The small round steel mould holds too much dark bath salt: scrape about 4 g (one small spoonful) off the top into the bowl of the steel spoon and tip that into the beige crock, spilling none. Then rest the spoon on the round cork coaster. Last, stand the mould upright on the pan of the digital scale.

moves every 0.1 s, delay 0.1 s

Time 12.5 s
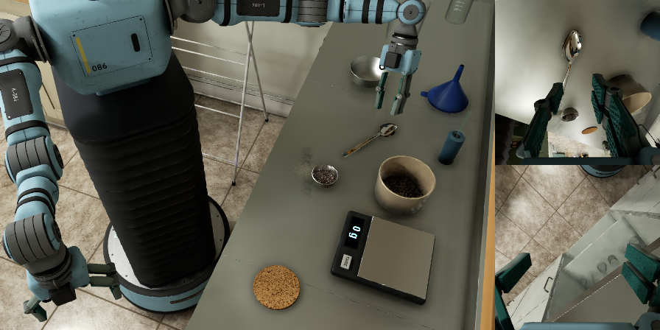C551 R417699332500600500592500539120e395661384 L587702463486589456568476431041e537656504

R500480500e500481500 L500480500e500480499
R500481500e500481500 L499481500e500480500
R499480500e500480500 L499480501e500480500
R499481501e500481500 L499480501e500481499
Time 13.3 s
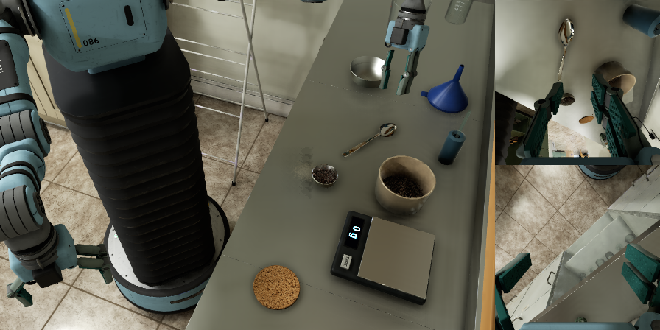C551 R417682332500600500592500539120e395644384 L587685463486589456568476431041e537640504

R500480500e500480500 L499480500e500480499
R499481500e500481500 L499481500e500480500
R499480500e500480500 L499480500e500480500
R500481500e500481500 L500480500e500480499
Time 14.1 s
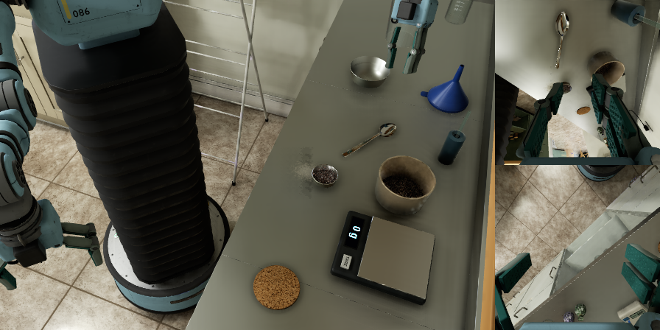C551 R417666332500600500592500539120e395627384 L586669463486589456568476431041e536623504

hold
hold
hold
hold
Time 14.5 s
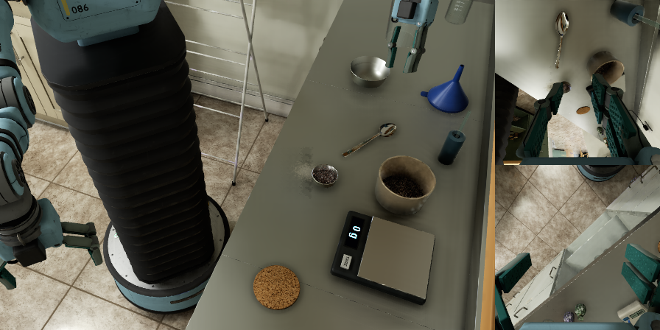C551 R417666332500600500592500539120e395627384 L586669463486589456568476431041e536622504

L498504499504501499500
L497510497508502497500
R499499500 L496515495511502496500
L495519494513503495500
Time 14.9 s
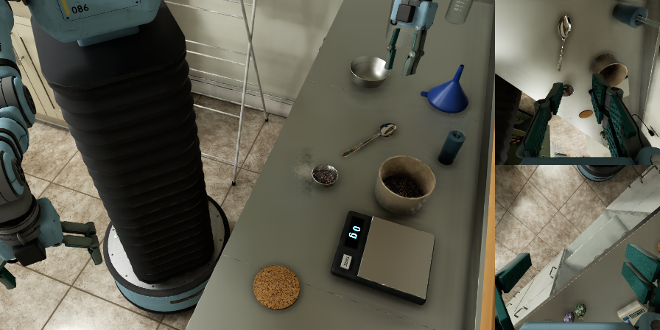C551 R417666332500600500592500539120e395627384 L586671462488591461567479429041e536623504

L495521494515503494500
L495523494516503493500
L495523493516504492500
L495522494515504492500
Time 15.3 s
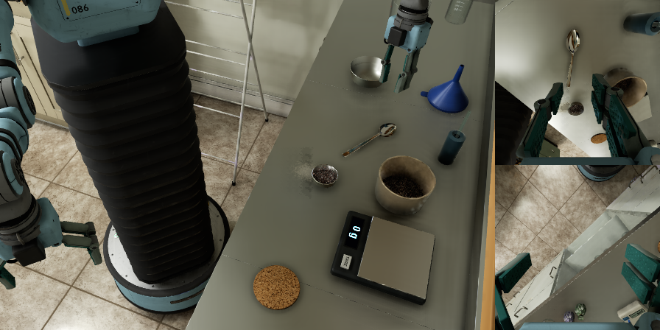C551 R417666332500600500592500539120e395627384 L584681460495598483562490422041e535631499

L495522493515503492500
L495522493515503492500
L494523493516504492500
L494523493516504492500
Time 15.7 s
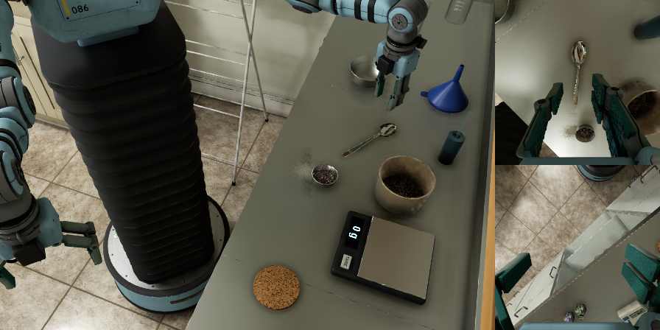C551 R417665332500600500592500539120e395627384 L582691457507600507557502418041e531641491

L495523493516503491500
L495522493515503491500
L495523494513504492500
L496524495512503492500
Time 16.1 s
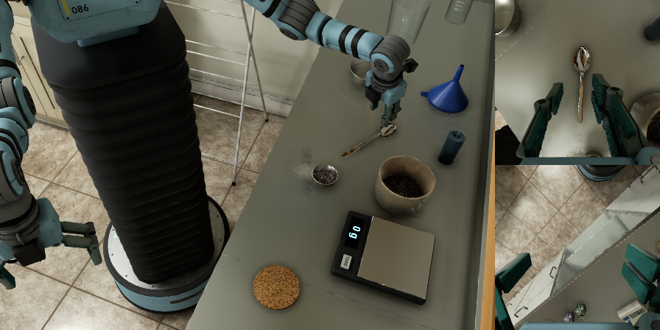C551 R417666332500600500592500539120e395627384 L580701454519594529554514417041e525650479

L497525498509503494500
L498524500506502496500
L500520501
L501516502
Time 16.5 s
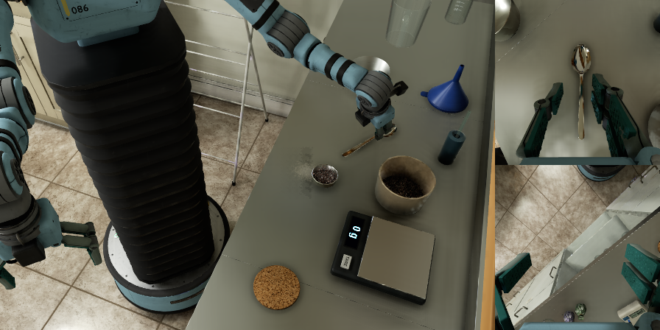C551 R417666332500600500592500539120e395627384 L579712453528587541553521418041e519654470

L501509502
hold
hold
hold
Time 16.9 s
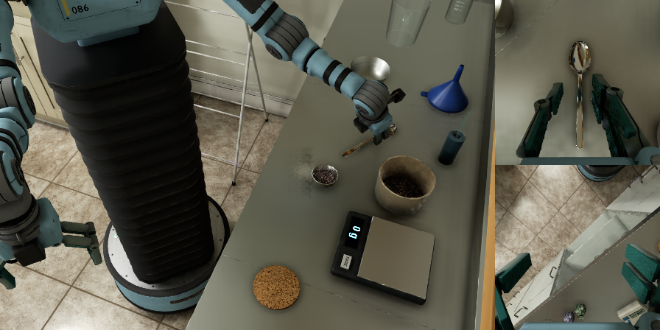C551 R417666332500600500592500539120e395627384 L579716453529586541553521418041e518654469

L501505501500501500491
L502511503
L502513503500501499500
L501512502
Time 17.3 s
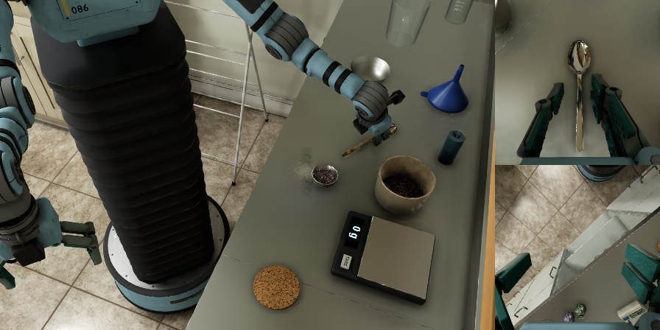C551 R417665332500600500592500539120e395627384 L579719454529586541552522417034e518654468

L501509501
L501506501499500500467
L500505501
hold
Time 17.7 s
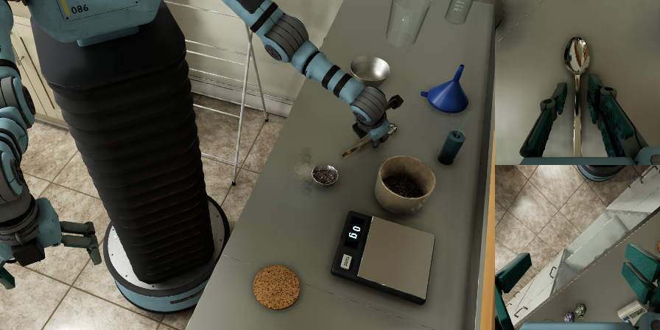C551 R417665332500600500592500539120e395627384 L580722454530586540552521417025e518653466

hold
hold
L500496500
L500488499
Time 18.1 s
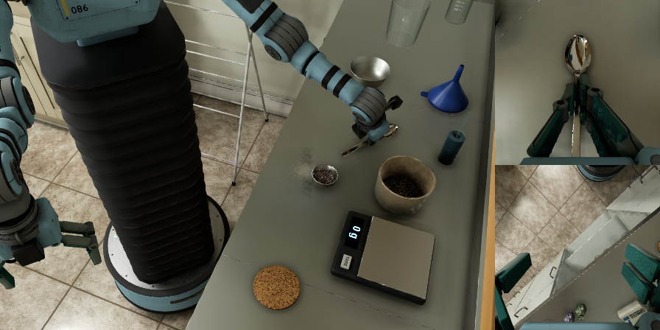C551 R417665332500600500592500539120e395627384 L580723455530586540552521417005e518653466

L500480499
L498476499
L497474499501500500500
L497475499
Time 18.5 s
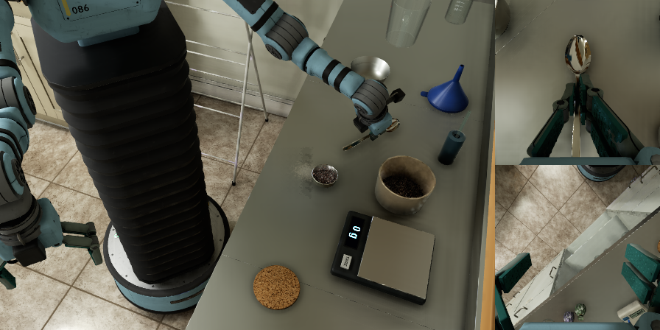C551 R417665332500600500592500539120e395627384 L579716454531587539551520417005e518655471

L498479498
L499484499
L500491500
hold
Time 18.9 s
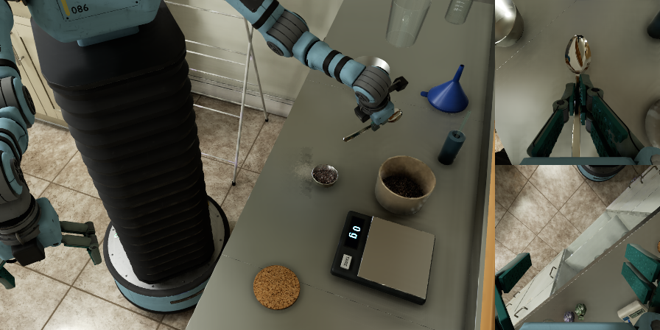C551 R417665332500600500592500539120e395627384 L578707453531586540551520417005e519655473

hold
hold
L498495491498499501500
L495491481496498502500
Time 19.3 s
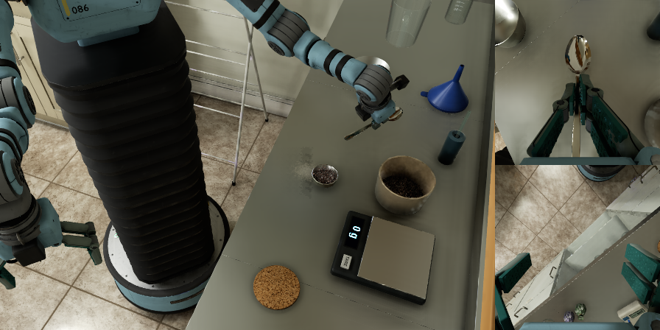C551 R417665332500600500592500539120e395627384 L579706453530586540551521417005e519655473

L492489472495497503500
L489487466493496504500
L484487463491495505500
L480488462489495506500
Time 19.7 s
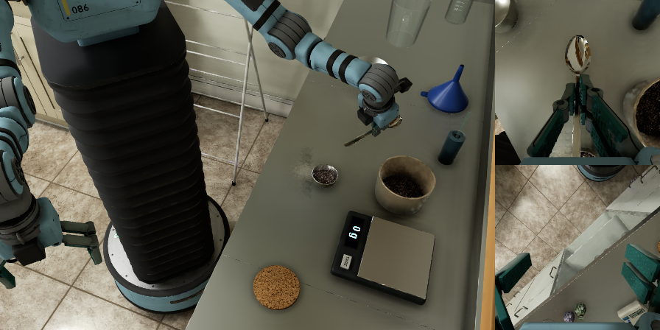C551 R417665332500600500592500539120e395627384 L575701442524591535555517418005e519651465

L476490463488495506500
L471493465488495506500
L467497470488494506500
L463500474488494506500
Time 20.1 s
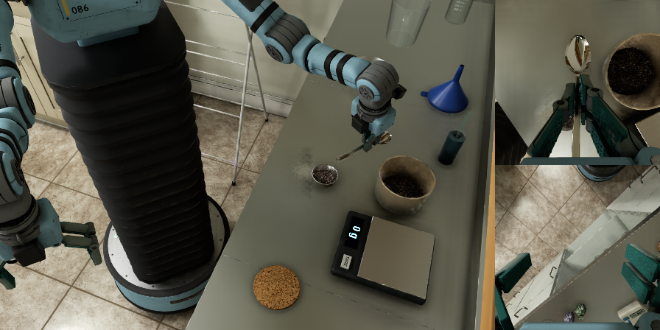C551 R417666332500600500592500539120e395627384 L565697425515597521560508420005e517649459

L461503479488494506500
L459506483488494506500
L459509489490495506500
L461510493490496505500
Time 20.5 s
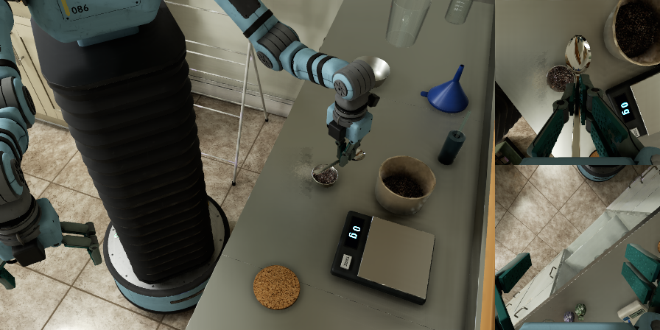C551 R417666332500600500592500539120e395627384 L548698415508600504566498425005e512657462

L468509497492497504500
L475508499495498504500
L486506500498498503500
hold
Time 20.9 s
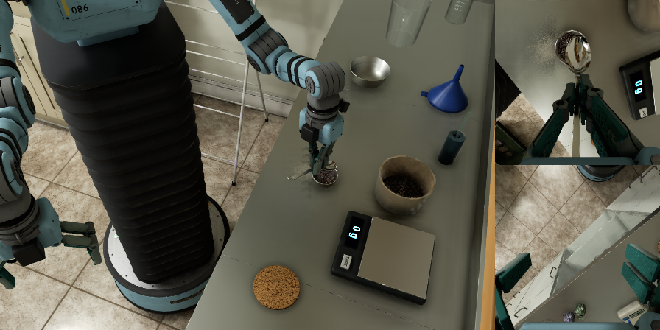C551 R417665332500600500592500539120e395627384 L534701413503600492570492429005e507664469

hold
hold
L498500500496501504500
L496500499492501508500
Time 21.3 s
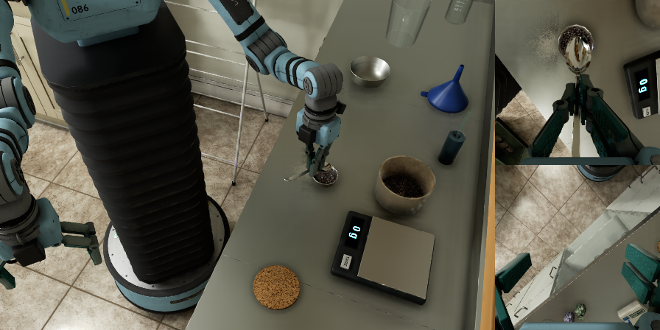C551 R417666332500600500592500539120e395627384 L533702413502600492571493430005e507664469

L497501499491500510500
L499504500492500509500
L500509501494500506500
L502512503497500503500
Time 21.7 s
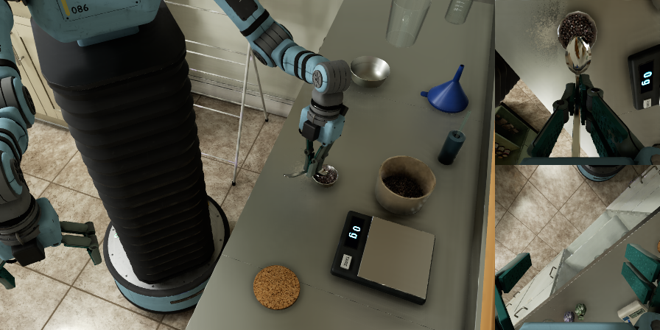C551 R417665332500600500592500539120e395627384 L532703413489597480571494430005e511663475

L503512503
L503510503
L502508503
L503507504
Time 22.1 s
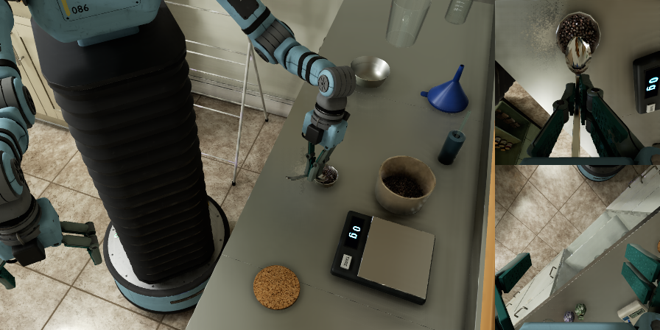C551 R417665332500600500592500539120e395627384 L533708414486597478572495430005e512663478

L503507503501500499500
L502506502502499497500
L500506500504499495500
L498505498506500494500
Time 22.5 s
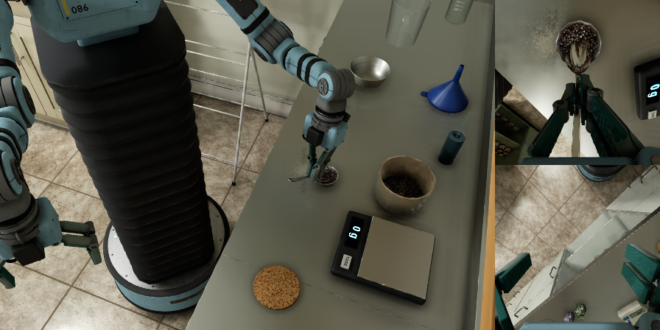C551 R417665332500600500592500539120e395627384 L534711415489597480572494431005e511664478

L497505497507500492500
L497505497507500491500
L496503497507500492500
L496502496507500492500
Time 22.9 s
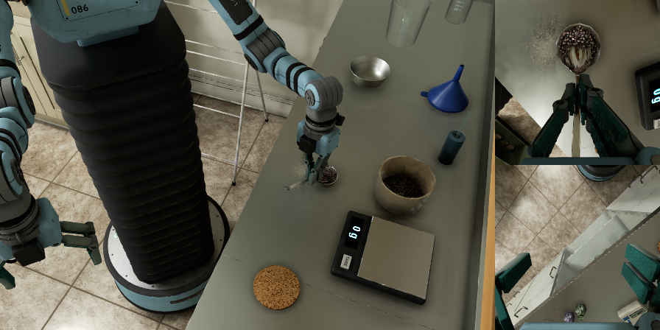C551 R417665332500600500592500539120e395627384 L533713414500599490571492430005e505667472

L496502496508500491500
R500500500 L496502497508500491500
L495501496508500491500
L495501496508500491500
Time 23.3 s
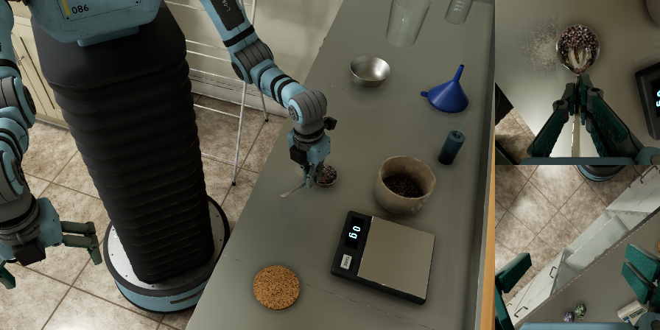C551 R417665332500600500592500539120e395627384 L532714413513599501570491429005e498669465

L496501496508500490500
L496502497509500489500
L495502497509500489500
L495502496509500488500
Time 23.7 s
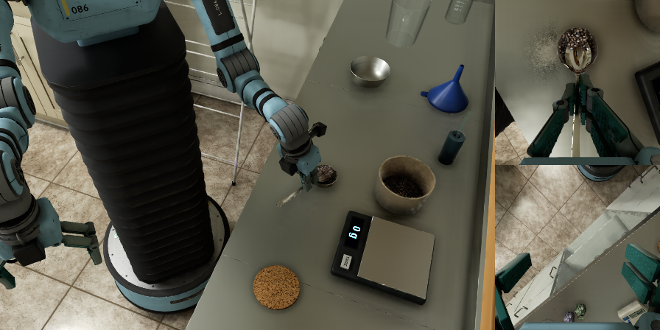C551 R417665332500600500592500539120e395627384 L530715411527595514569491428005e489669457

L496501496509501488500
L497499498509501489500
L498498499509500489500
L499498499509500490500
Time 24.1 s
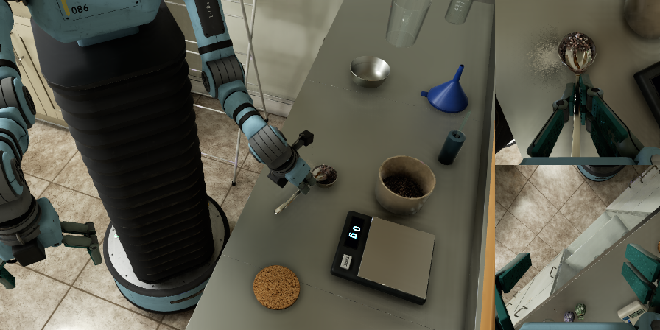C551 R417665332500600500592500539120e395627384 L529715410543586527567490426005e481667450

L499498499508500491500
L499498499506500492500
hold
hold
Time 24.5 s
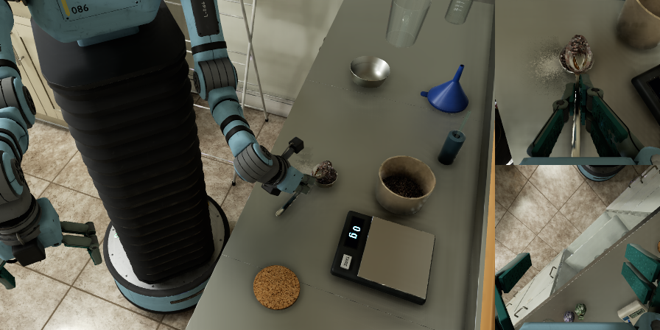C551 R417665332500600500592500539120e395627384 L528715410554575537566489425005e477664445

hold
hold
hold
hold
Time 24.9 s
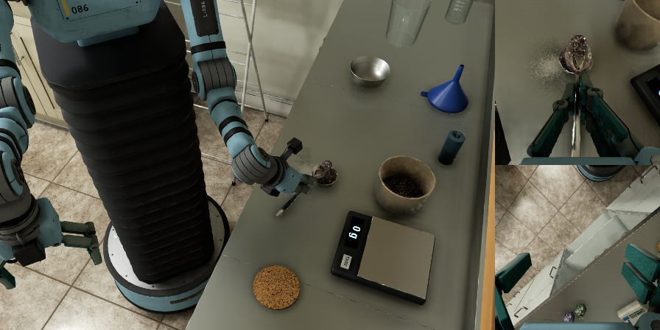C551 R417665332500600500592500539120e395627384 L528715410555575537565489425005e477664445

L500498500498500503500
L499495500495500507500
L499493500493500510500
L500493499491499512500
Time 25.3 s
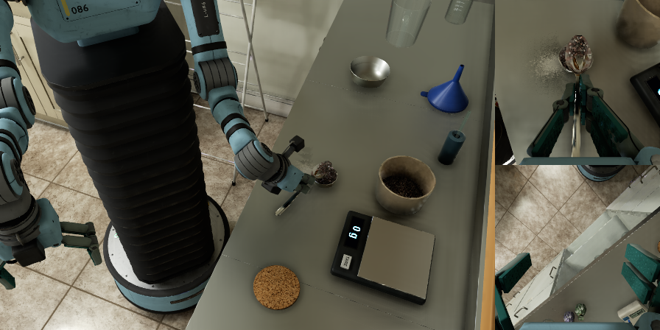C551 R417666332500600500592500539120e395627384 L528714409551579534566490425005e478665447

L500493499490499513500
L500492499490500514500
L500492500490500514500
L501493501490500514500
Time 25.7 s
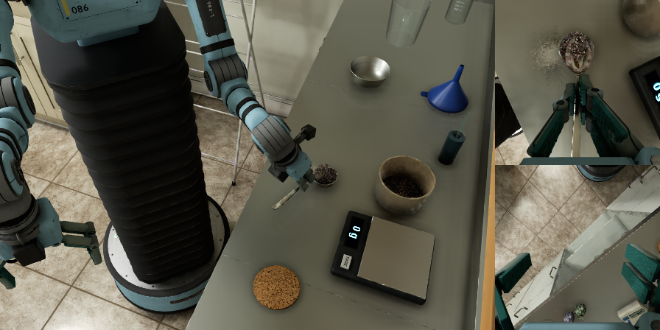C551 R417665332500600500592500539120e395627384 L528710409534592521568491427005e484667451

L501494501490500514500
L502494501489499514500
L503494502489500513500
L503495503490500512500
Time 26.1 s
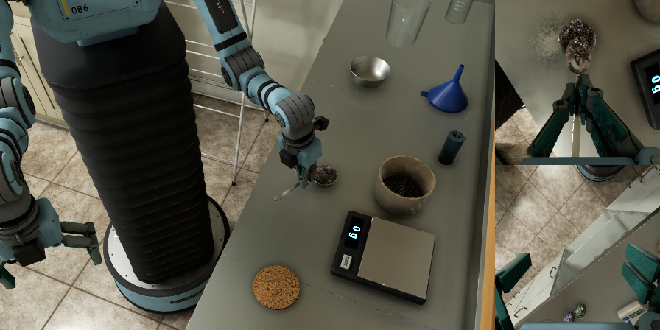C551 R417666332500600500592500539120e395627384 L528708409515599505569494428005e494667458

L503496504491500512500
L503497504492500511500
L504498503492500510500
L504498503492499509500
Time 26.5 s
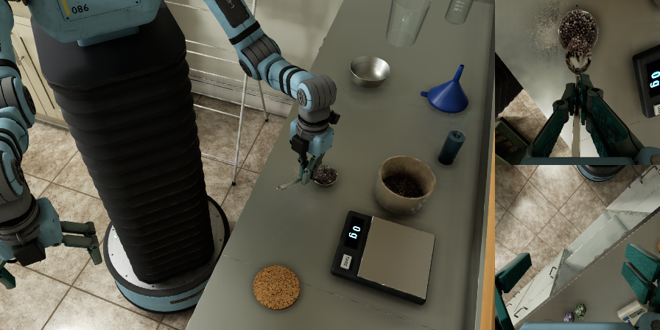C551 R417665332500600500592500539120e395627384 L529706410498600492570496429005e504666466

L503498503494499507500
L503499503495500505500
L502500502497500503500
hold
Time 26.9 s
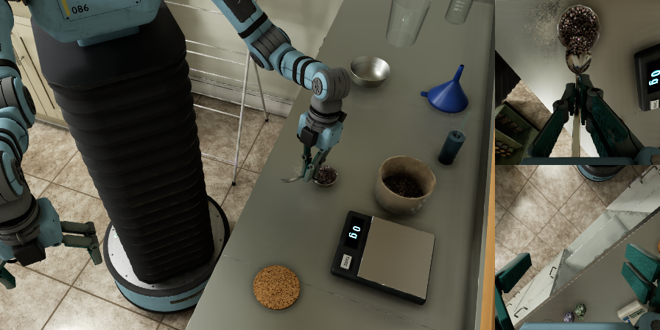C551 R417665332500600500592500539120e395627384 L530705411487598482570496429005e510664473

hold
hold
hold
hold
